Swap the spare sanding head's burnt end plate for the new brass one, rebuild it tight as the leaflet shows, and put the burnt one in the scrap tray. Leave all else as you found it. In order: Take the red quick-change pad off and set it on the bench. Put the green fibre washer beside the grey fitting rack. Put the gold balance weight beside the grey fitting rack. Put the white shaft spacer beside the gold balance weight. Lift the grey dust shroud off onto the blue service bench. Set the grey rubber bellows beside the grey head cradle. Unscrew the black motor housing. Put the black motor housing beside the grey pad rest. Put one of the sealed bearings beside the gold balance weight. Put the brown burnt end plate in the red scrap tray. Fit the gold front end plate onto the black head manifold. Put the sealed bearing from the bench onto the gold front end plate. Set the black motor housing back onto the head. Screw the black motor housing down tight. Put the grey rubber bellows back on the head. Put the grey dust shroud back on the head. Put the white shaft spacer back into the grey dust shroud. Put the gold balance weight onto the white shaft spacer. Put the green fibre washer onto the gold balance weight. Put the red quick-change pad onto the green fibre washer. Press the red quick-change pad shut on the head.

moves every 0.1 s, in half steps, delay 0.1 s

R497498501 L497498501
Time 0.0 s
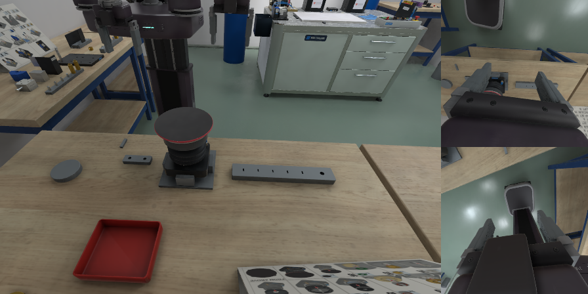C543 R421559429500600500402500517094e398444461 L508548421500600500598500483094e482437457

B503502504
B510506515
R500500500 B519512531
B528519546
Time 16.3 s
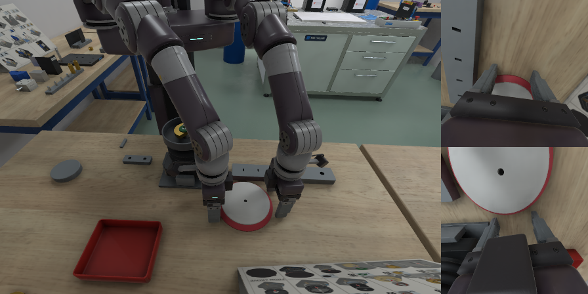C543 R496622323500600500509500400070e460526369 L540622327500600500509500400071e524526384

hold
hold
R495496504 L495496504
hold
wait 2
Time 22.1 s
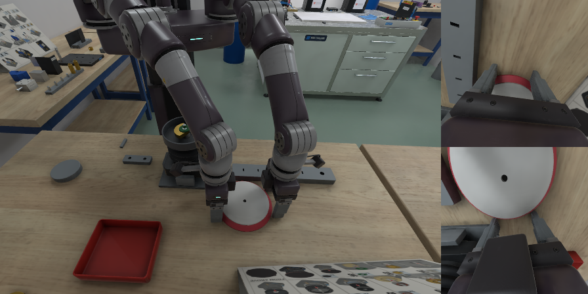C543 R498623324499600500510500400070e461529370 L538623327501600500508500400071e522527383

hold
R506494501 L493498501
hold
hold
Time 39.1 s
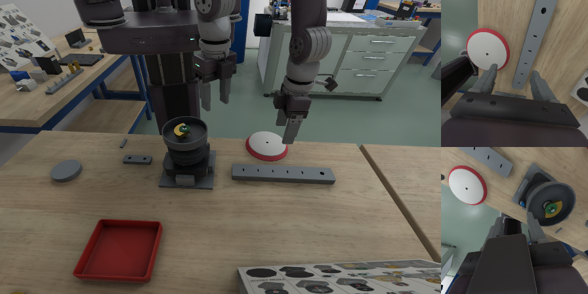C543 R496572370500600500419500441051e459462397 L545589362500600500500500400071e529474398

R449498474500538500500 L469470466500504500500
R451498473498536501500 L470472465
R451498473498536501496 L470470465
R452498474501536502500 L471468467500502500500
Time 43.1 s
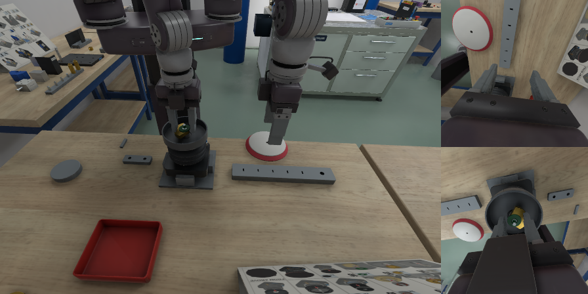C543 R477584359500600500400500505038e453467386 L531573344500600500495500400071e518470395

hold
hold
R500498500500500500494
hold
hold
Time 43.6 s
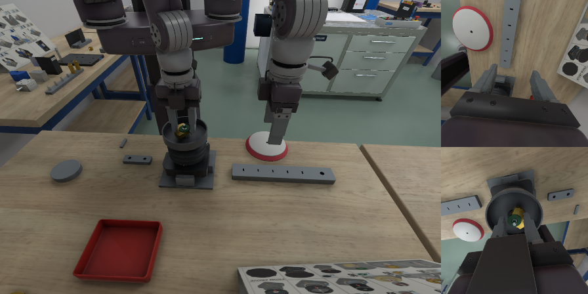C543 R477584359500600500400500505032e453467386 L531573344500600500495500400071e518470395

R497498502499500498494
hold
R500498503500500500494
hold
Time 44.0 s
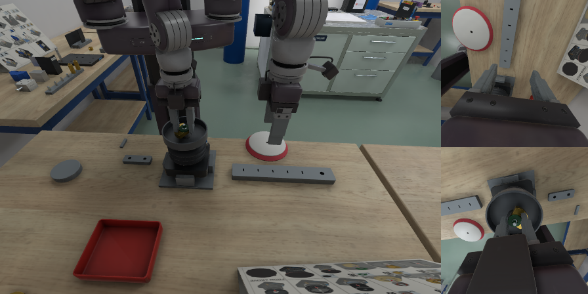C543 R477584359501600500400501505029e452466386 L531573344500600500495500400071e518470395

R498498501500500500494
hold
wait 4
R498496504
R498492504
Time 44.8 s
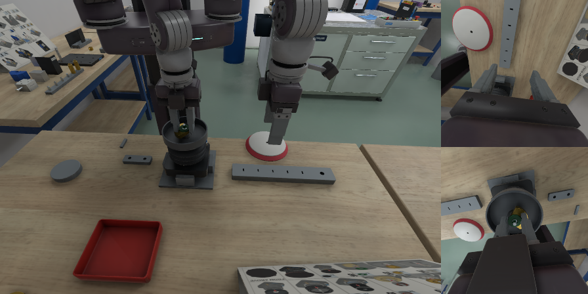C543 R477584359500600500400500505029e452466386 L531573344500600500495500400071e518470395

R497492502
R498490501
R498488501
R498488501
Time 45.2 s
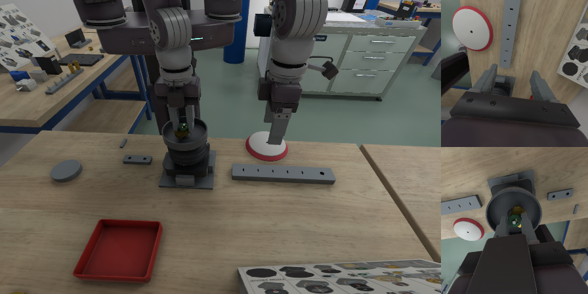C543 R477582359500600500400500505029e452465386 L531573344500600500495500400071e518470395

R497488502
R498486504
R498486504
R497488502
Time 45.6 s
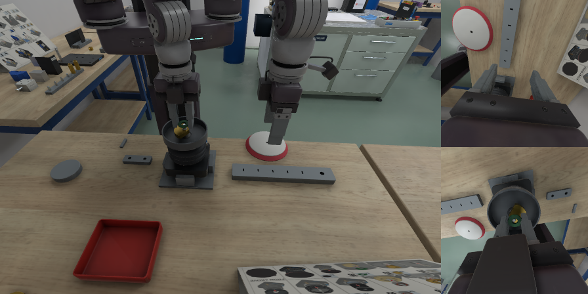C543 R476580359500600500400501505029e451463387 L531573344500600500495500400071e518470395

R498490501
hold
hold
R498498501
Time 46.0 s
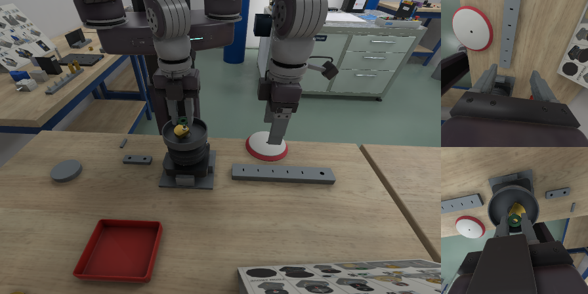C543 R476578359500600500400500505029e451462388 L531573344500600500495500400071e518470395

hold
R492498506
R475500520
R455502533
R436500545
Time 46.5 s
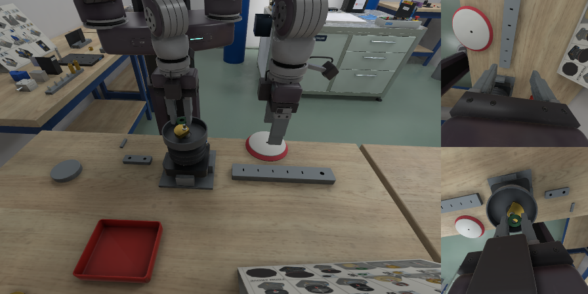C543 R474578360501600500400501505029e450461388 L531573344500600500495500400071e518470395

R425500551
R421500554
R419506556
R422514556
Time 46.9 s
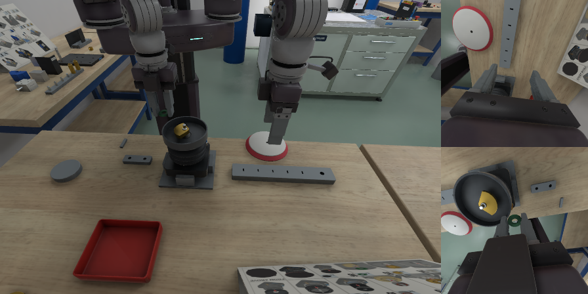C543 R460579370501600499400501505029e443457392 L531573344500600500495500400071e518470395

R428528551
R442552540e491538482 Le500500500
R458572528
R474582518
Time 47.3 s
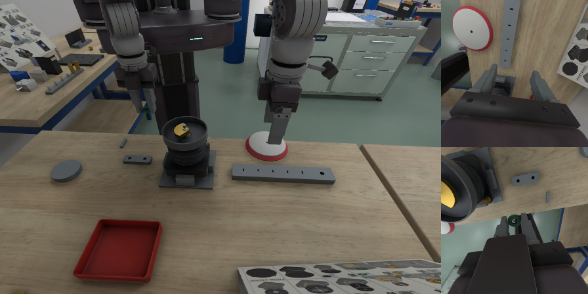C543 R445585380500600500400500505029e438459391 L531573344500600500495500400071e518470395

R484586515
R490590513498500501500
R491588512
R492580509
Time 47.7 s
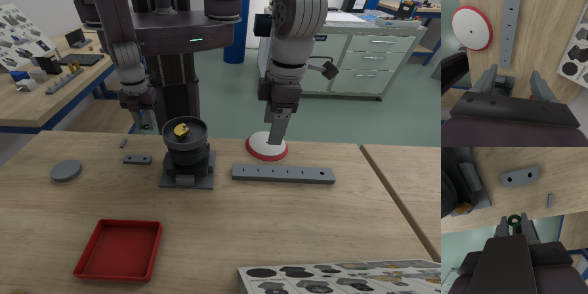C543 R441604383500600500400500505029e442477381 L531573344501600500495500400071e518470395

R494568505
R496548505
R498532504502500499500
R497518502500500500500
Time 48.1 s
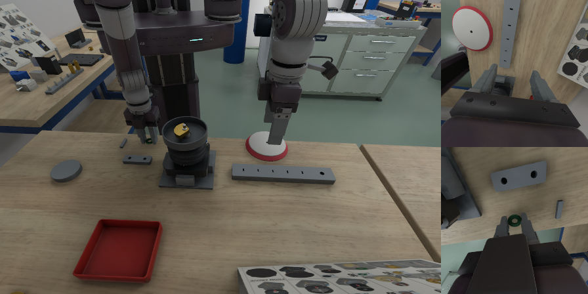C543 R440619384499600500400499505029e445493377 L531573344501600500495500400071e518470395

hold
R498500501
hold
hold
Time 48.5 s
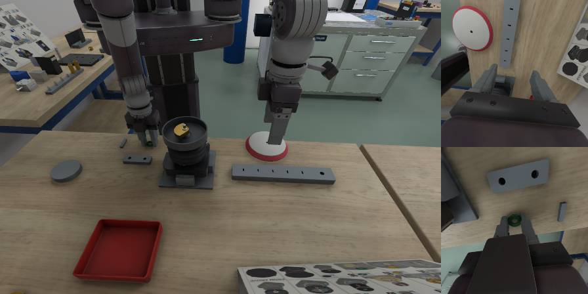C543 R439622385499600500400499505029e445495376 L531573344500600500495500400071e518470395

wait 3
R498500501
R498504501
R500506503
R500506503
R498506504
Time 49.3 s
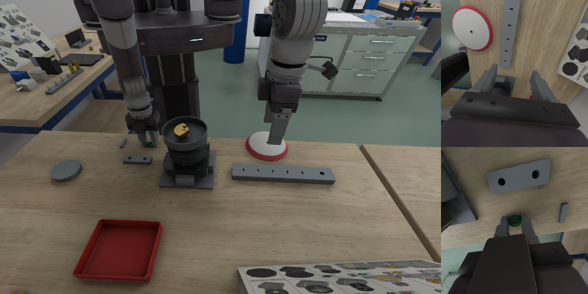C543 R439623385499600500400499505029e445496376 L531573344500600500495500400071e518470395

R498504504
R500504503
R500498503
hold
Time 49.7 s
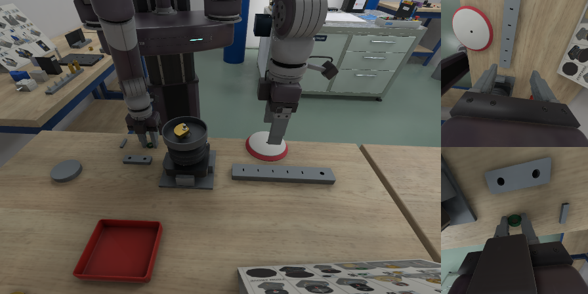C543 R439623385500600500400500505029e445497376 L531573344501600500495500400071e518470395

hold
hold
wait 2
R498500501500500500514
R498500501500500500513
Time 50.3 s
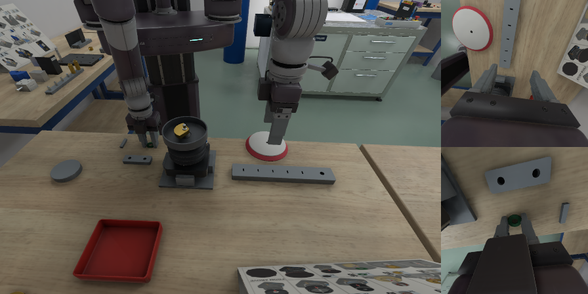C543 R439623385499600500400499505029e445497376 L531573344500600500495500400071e518470395

hold
hold
hold
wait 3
R500478503500500500505
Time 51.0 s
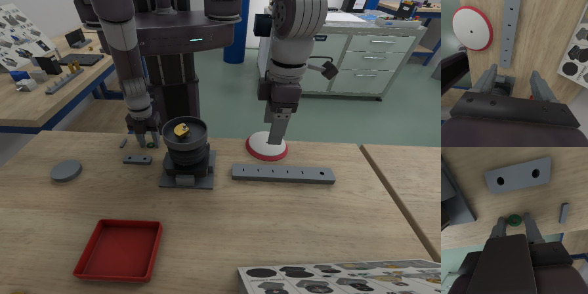C543 R439623385499600500400499505042e445497376 L531573344500600500495500400071e518470395

R498452504500500500504
R497426502
R497410500
R498404501
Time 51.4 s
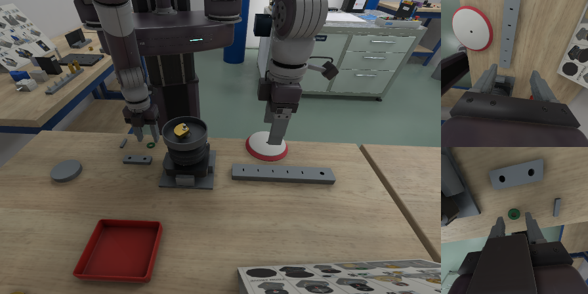C543 R439614385500600500400500505046e443488378 L531573344500600500495500400071e518470395

R499408506500502500505
R501408504
R504408502
R504408499e480412539 Le500504500
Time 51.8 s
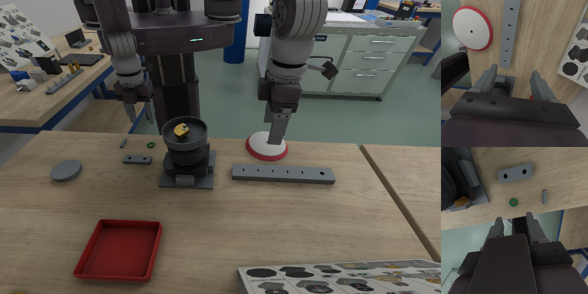C543 R439595385500600499400500506051e439467386 L531573344500600500495500400071e518470395

R504412499
R503446500
R500482500501500502505
R498498501
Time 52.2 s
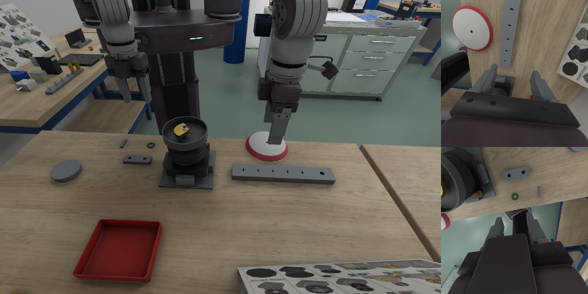C543 R440578385500600500400500506051e434452394 L531573344500600500495500400071e518470395

R500498500500500500497
hold
R512488493
R531476478
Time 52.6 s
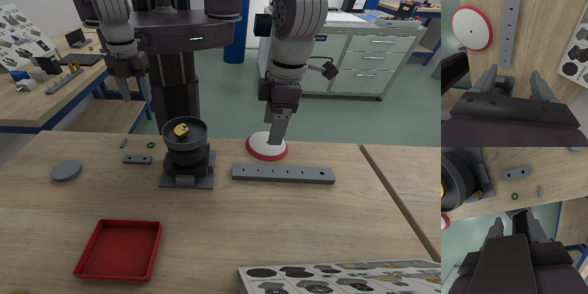C543 R440578385500600500400500506053e435451393 L531573344500600500495500400071e518470395

R547470463
R559480452
R567492446
R573496443500500500504
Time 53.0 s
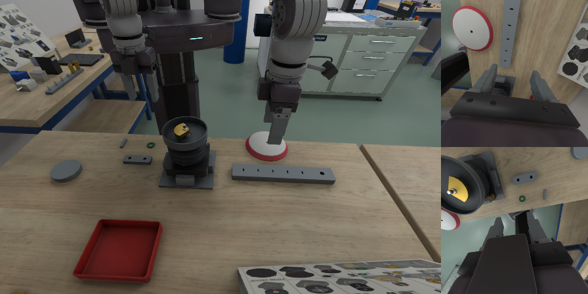C543 R449573378500600500400500506053e437449394 L531573344501600500495500400071e518470395

R573496443
R574498445499500498497
R567506450
R555522463
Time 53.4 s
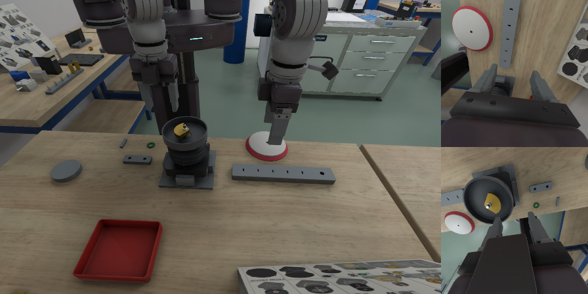C543 R465573365499600500400499506055e445454390 L531573344501600500495500400071e518470395

R538536473
R517540486
R503534498
R497518502
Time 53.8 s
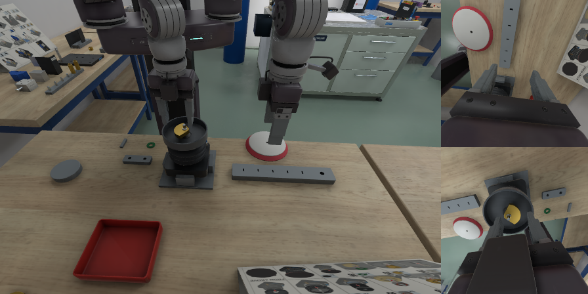C543 R473579359499600501400499506054e451461385 L531573344500600500495500400071e518470395

hold
hold
hold
R501506502500498497496
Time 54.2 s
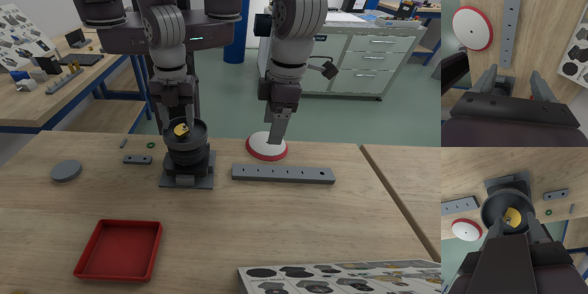C543 R473582359500600500400500506054e452463385 L531573344500600500495500400071e518470395

R502512503
R501514502
R503514500
R503514500
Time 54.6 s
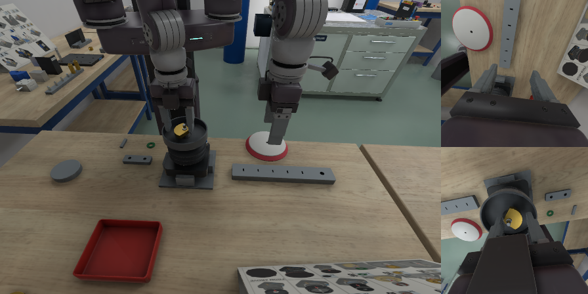C543 R474584359501600500400501505050e452465384 L531573344500600500495500400071e518470395

R504512502
hold
hold
R498498501
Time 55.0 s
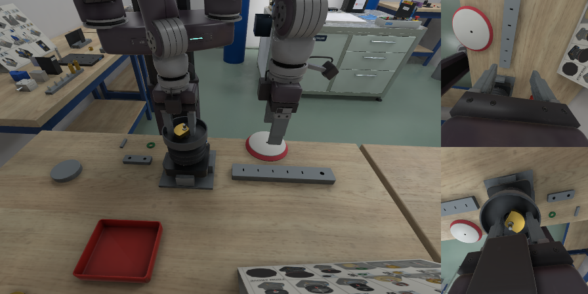C543 R475587359501600500400501505050e454467383 L531573344500600500495500400071e518470395

hold
R498498501500500500460
R498498501500500500460
R498498501500500500460
R498498501500500500490
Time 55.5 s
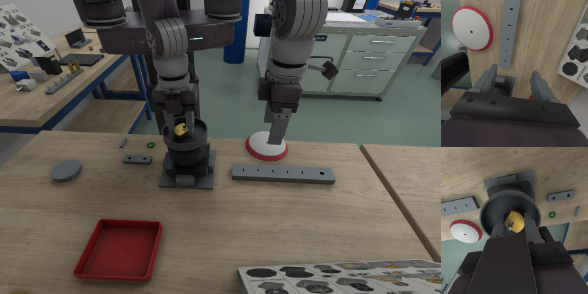C543 R475587359501600500400501505040e453467383 L531573344500600500495500400071e518470395

R498500501500500500490
R498500501500500500490
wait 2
R498498501
R498496501
R498492501
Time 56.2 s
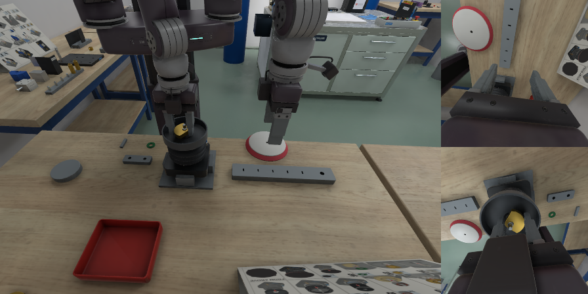C543 R475587359501600501400501505040e453467383 L531573344500600500495500400071e518470395

R498490501
R498488501
R498488501
R500488503
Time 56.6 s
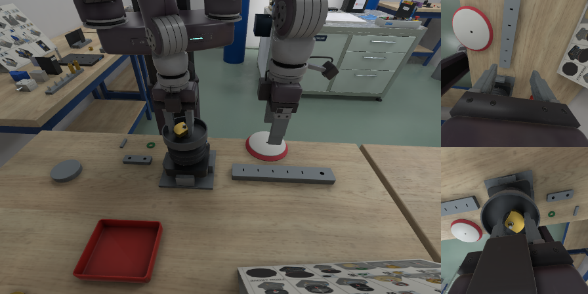C543 R475586359501600501400501505040e453466383 L531573344500600500495500400071e518470395

R500486503
R498486501
R498486501
R498486501
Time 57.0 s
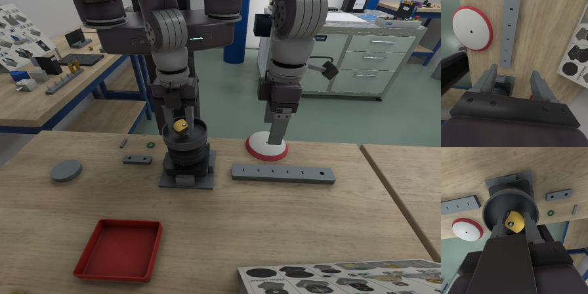C543 R475583359501600500400501505040e452464384 L531573344500600500495500400071e518470395

R498484501
R497486502
R497486502
R497486502
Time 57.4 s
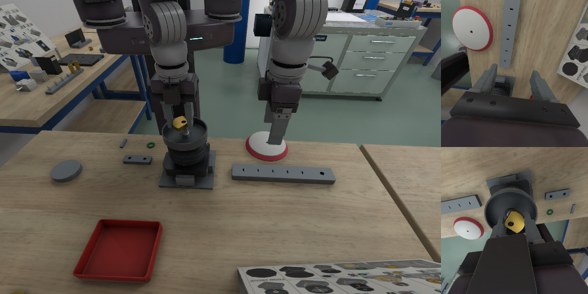C543 R475580359501600500400501505040e451462385 L531573344500600500495500400071e518470395

R500486503
R500490503
hold
hold
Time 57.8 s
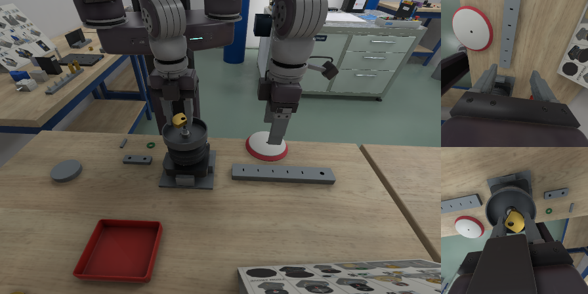C543 R475578359501600501400501505040e451461386 L531573344500600500495500400071e518470395

hold
R478498497
R454500493
R433500486
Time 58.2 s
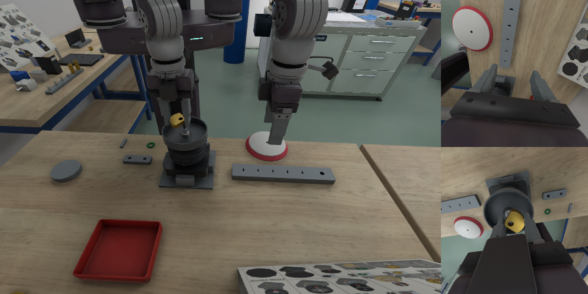C543 R472578358501600501400501505040e450460386 L531573344500600500495500400071e518470395

R420500479
R415500472
R413506474
R416514477
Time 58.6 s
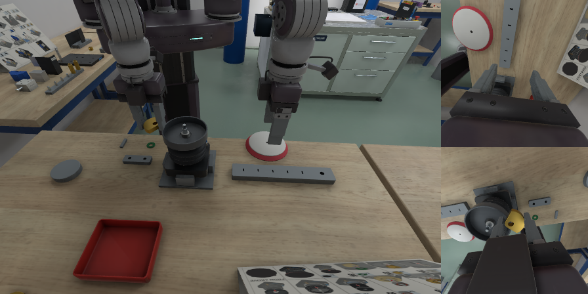C543 R455579353502600501400502505040e441459381 L531573344500600500495500400071e518470395

R421526480
R438548485
R457572490
R474584495
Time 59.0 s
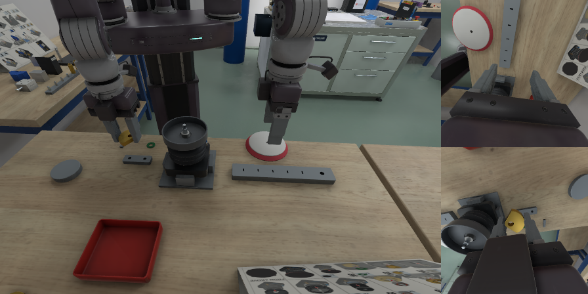C543 R441587349501600501400501505040e432463374 L531573344500600500495500400071e518470395

R486588501
R491590502
R494590502
R496582501
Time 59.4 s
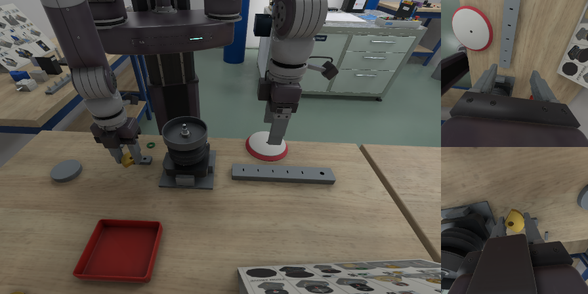C543 R438606348501600501400501505040e432479365 L531573344500600500495500400071e518470395

R497572502498500501500
R498556501
R501540502497500500500
R501520502
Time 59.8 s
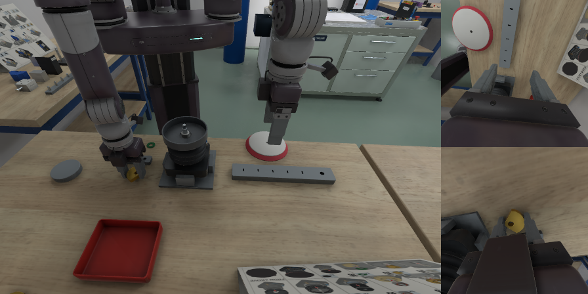C543 R437621348500600501400500505040e433494361 L531573344501600500495500400071e518470395

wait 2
R500498503
hold
R500500503
hold
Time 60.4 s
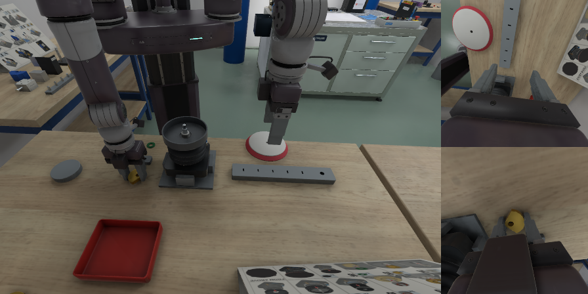C543 R437623348500600500400500505040e433496360 L531573344500600500495500400071e518470395

R498500501
R498500501
R498502501
R500502503
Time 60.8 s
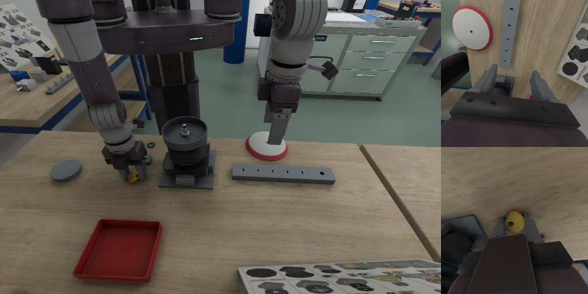C543 R437623348500600500400500505040e433497360 L531573344500600500495500400071e518470395

hold
hold
R500502503500500500514
hold
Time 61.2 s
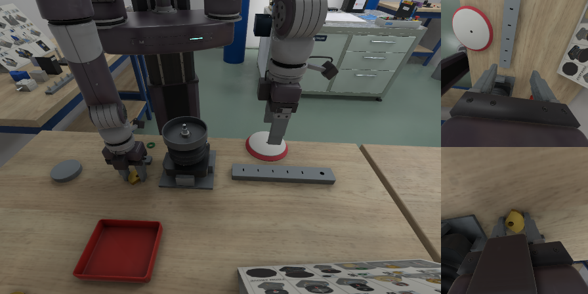C543 R437623348500600500400500505040e433497360 L531573344500600500495500400071e518470395

R498502501
hold
hold
hold
hold
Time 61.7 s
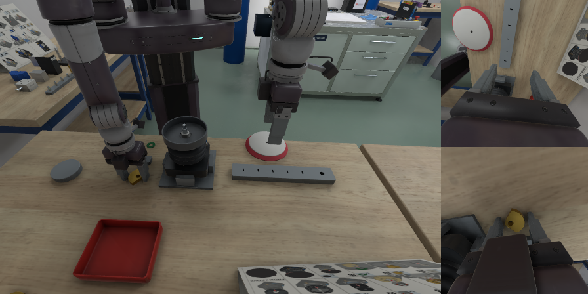C543 R437624348500600500400500505054e433497360 L531573344500600500495500400071e518470395

hold
R500478500500500500503
R500452500500500500496
R502428499
R503416500500500500492
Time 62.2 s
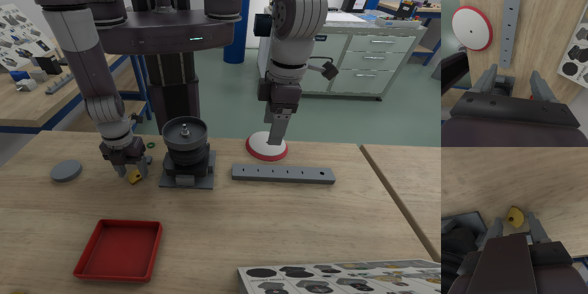C543 R437617348500600500400500505050e433493361 L531574344500600500495500400071e518470395

R501410502
R500410503500500500497
R500410503
R498408504503500500497
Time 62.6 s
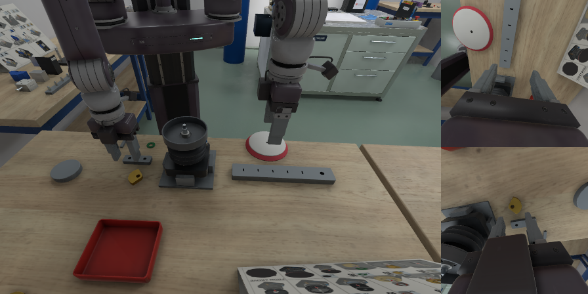C543 R437601348500600499400500505045e432476367 L531573344500600500495500400071e518470395

R501406504
R509406505
R533422513
R559442520500500500496
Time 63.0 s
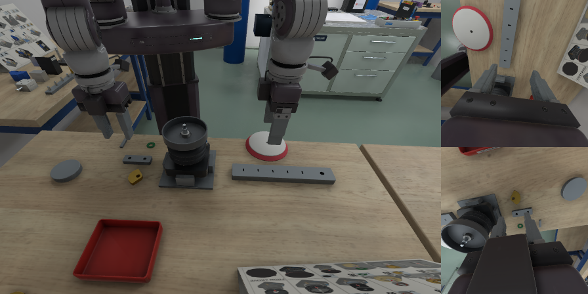C543 R439579348500600499400500505042e429460376 L531573344500600500495500400071e518470395

R578468525
R588490528
R591500526
R591500523502500499497
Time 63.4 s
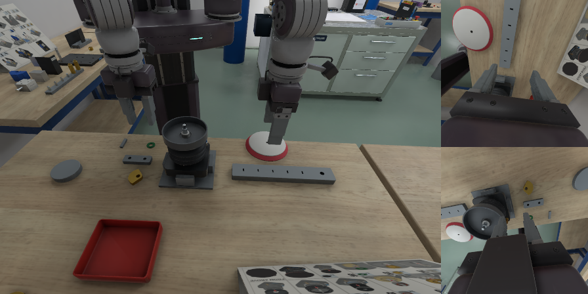C543 R455574353500600499400500505038e437456384 L531573344500600500495500400071e518470395

R590502524
R587506524
R563526519
R535546513
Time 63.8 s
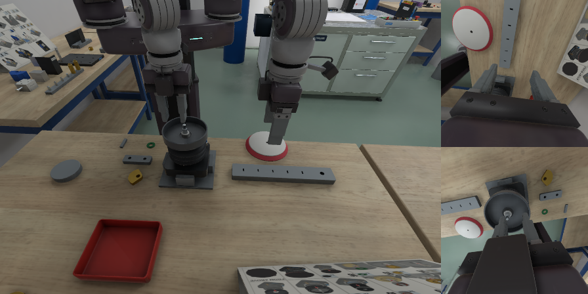C543 R474575357499600500400499505035e448459387 L531573344501600500495500400071e518470395

R512550506
R500540503
R497522502
hold
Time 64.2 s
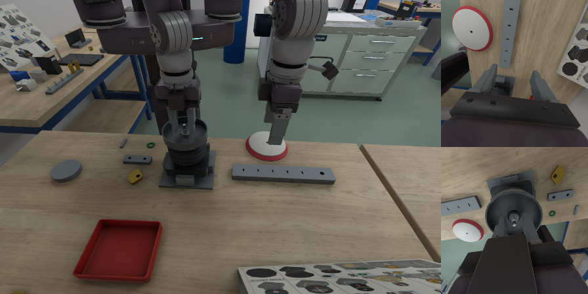C543 R476585358500600500400500505035e454466384 L531573344500600500495500400071e518470395

hold
hold
R498506501500500500496
R498514501
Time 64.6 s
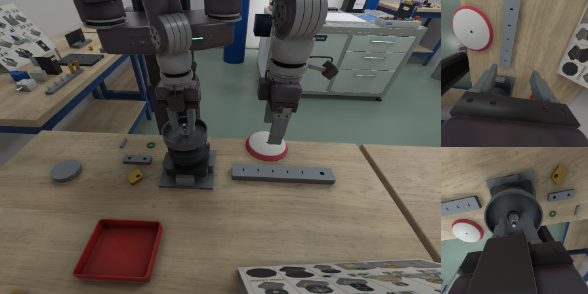C543 R476585359500600500400500505034e454466384 L531573344500600500495500400071e518470395

R498518501
R500516503
hold
hold
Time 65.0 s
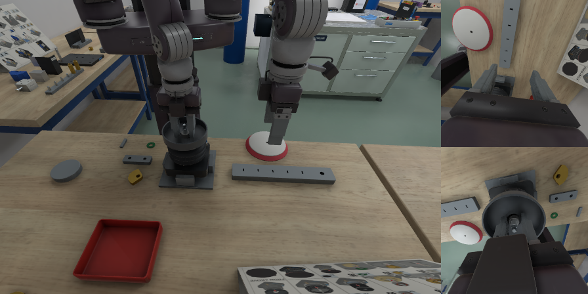C543 R476589358500600500400500505031e455469383 L531573344500600500495500400071e518470395

R498500501
hold
R498498501500500500470
hold
